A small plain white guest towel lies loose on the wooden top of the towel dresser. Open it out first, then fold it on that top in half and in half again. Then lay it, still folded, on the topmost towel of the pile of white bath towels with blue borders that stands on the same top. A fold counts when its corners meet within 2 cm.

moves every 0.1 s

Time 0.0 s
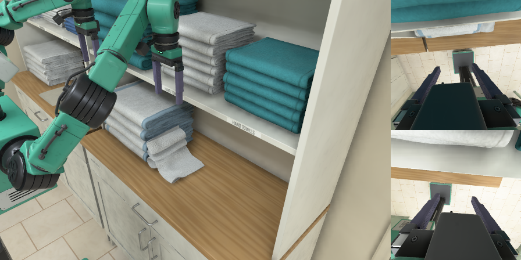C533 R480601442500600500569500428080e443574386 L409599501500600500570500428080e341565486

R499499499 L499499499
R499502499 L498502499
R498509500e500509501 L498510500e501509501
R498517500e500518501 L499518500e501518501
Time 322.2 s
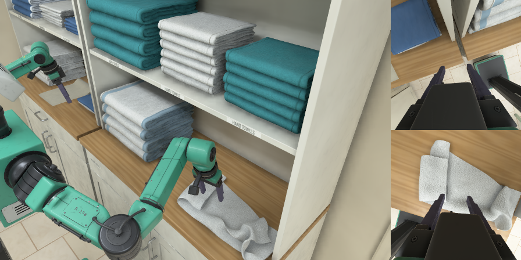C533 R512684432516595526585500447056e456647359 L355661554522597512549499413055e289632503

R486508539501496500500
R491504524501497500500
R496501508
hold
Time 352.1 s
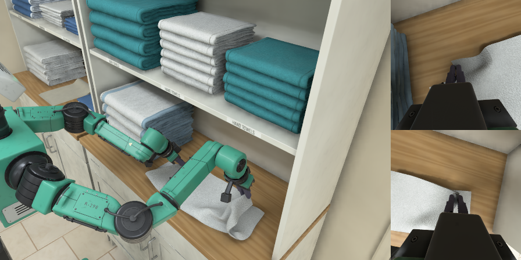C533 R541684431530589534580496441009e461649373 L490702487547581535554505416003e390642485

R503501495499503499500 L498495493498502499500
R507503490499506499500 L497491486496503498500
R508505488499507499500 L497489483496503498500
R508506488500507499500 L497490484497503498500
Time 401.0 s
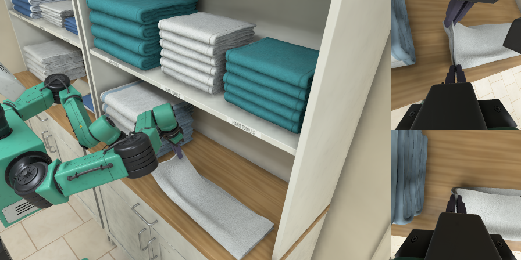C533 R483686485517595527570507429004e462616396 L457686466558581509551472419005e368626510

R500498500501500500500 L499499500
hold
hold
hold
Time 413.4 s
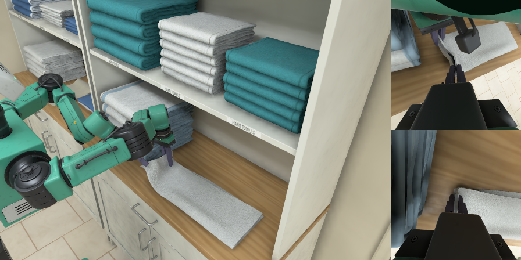C533 R472701490513599499580489442008e455622419 L453684469563578502544467417005e359628516

R498500500502500502511
R497499501504500505523
R496499502505500506500
R496499503504500506500 L500499499
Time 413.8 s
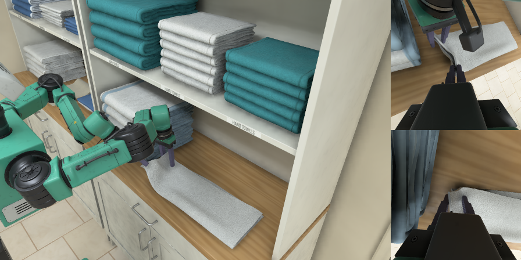C533 R471701491507600504581496441031e457622417 L453684469563578502544467417005e359628516

R496499502504500505500
R496499502503500504500
hold
R498500500501500501497
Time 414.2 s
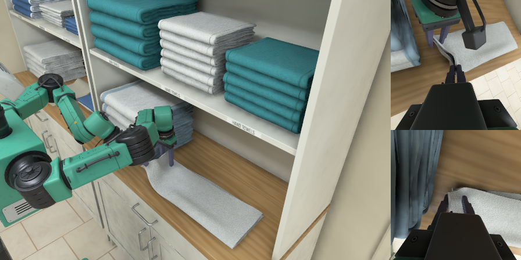C533 R470701492502600507581503441031e457623416 L453684469563578502544467417005e359628516

R498500500501500500509
hold
hold
hold
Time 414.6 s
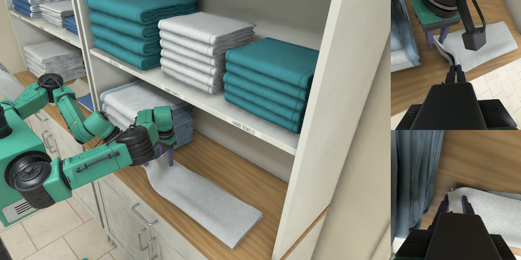C533 R470701492502600508581503441030e458623415 L453684469563578502544467417005e359628516

hold
R499492499501500499506
R500484500502500497511
R501478500504500496500e500486493
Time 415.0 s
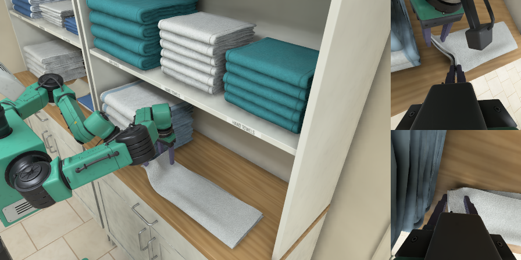C533 R470697492504599510581502441041e458621414 L453684469563578502544467417005e359628516

R502476499506501496503
R504477497507502496500
R507479495507503497500
R510481494508503497500
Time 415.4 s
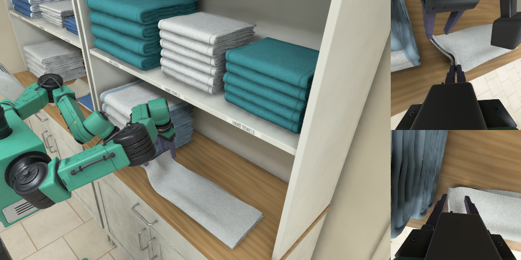C533 R473688491510597520579504439044e459616407 L453684469563578502544467417005e359628516

R512483492508504497500
R516489488505505497500
R519494485501505498500
R513498489500503499500
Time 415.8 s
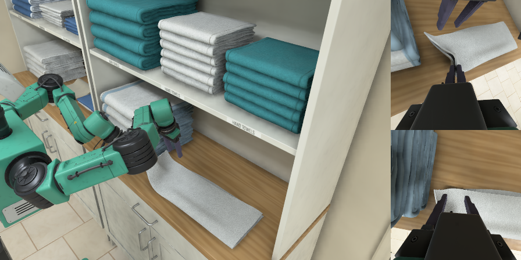C533 R480684486515596525575505434044e461615398 L453684469563578502544467417005e359628516

hold
hold
hold
hold
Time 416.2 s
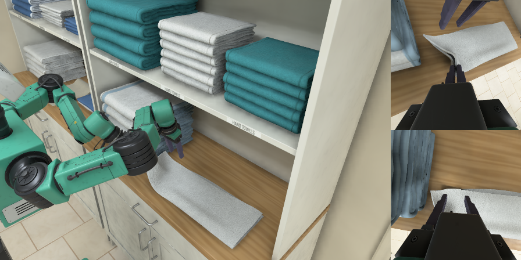C533 R480684486515596525575505434044e461615397 L453684469563578502544467417005e359628516

hold
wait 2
R516501484499502499492
R532503468499503498482e503502478
R539503460499503498500e503503473
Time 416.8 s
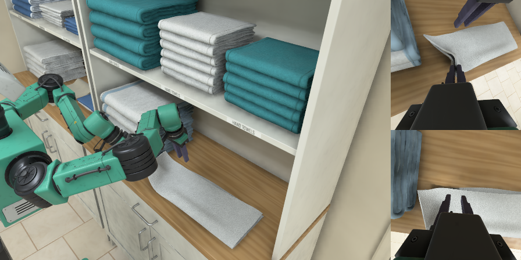C533 R489685477518596524573503432026e462615392 L453684469563578502544467417005e359628516

R539503459499503499491e502505475
R539504460498504499500
R539504461498504498492
R538504462498503498500
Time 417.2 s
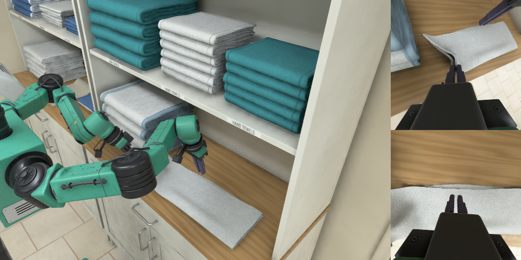C533 R507687460520596521570501428007e463618382 L453684469563578502544467417005e359628516

R537504463498503498493
R535506465498503498500e500505492
R533509468499503498500e501505496
R531510473499503498500e501505500
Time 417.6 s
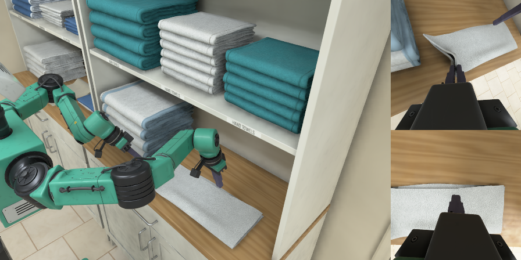C533 R522690446523596518567498426000e463621377 L453684469563578502544467417005e359628516

R529513476499503498500
R528514480499503498500
R525515482
R516514488499501499500
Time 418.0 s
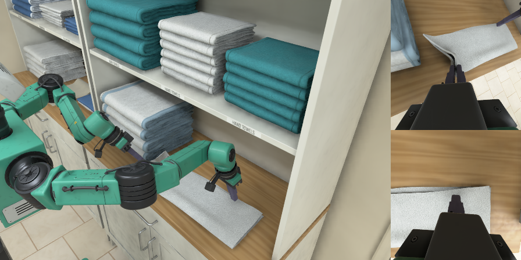C533 R534697438524596516564497424000e464625379 L453684469563578502544467417005e359628516

R508512494
R503509497
R501506498
R500502498
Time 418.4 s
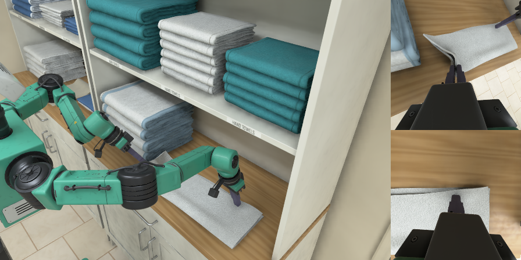C533 R536701436525596516564496423000e464627381 L453684469563578502544467417005e359628516

R501501497
R504501494 L501500498
R506500492 L503501496499500500500
R507500491 L504501495
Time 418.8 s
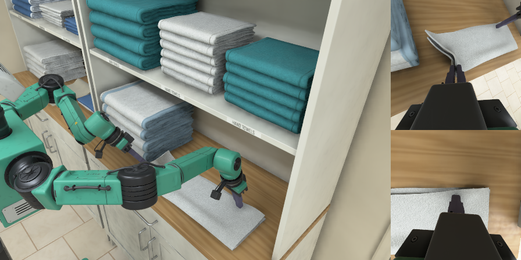C533 R538701434525596516564496423000e464627381 L454684468563578502544466417005e360628515

R508500491 L505501495
R508500491 L505500496
R508500491 L504500495
R508500491 L503500495499500500500
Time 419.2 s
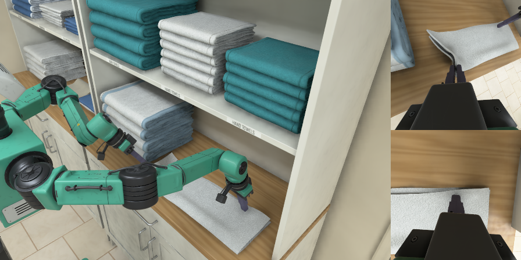C533 R542701430525596516564496423000e464628382 L456685466563578502544466417005e363629514

R508500491 L504501495
R507500491 L504501496
R507500491 L504500496499500499500
R505499493 L502500497
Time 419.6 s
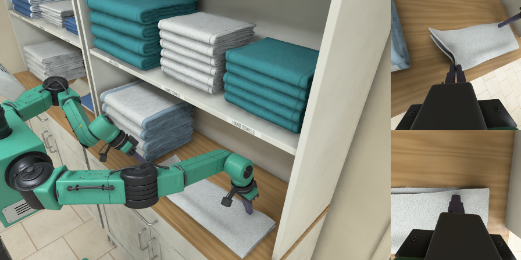C533 R545701427525596516564496423000e465630384 L458685465563578500544465417005e365630513

R502497496
R500491498
R497484501e500492501
R487479508501499500500e498485492
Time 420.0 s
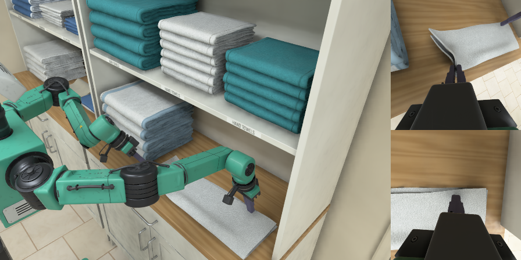C533 R545697427525596516564496423000e465628384 L459686464563578500544464417005e365630513

R475476515501498501510e497486484 L498498500
R467479522500497501507e496489484
R464484526500496502508e497491491
R463489530500496502500
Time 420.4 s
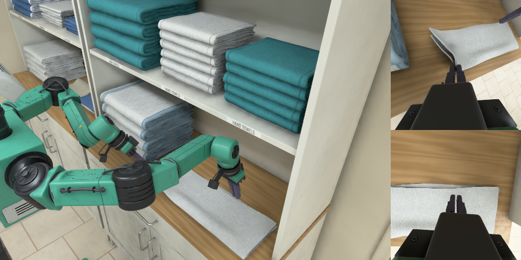C533 R532689437522596518568498427013e463623377 L458685464563578500544464418005e365630513

R461493533500496503526
R460495536500495503500
R459497537499495503512
R458498538499495502500e501492517
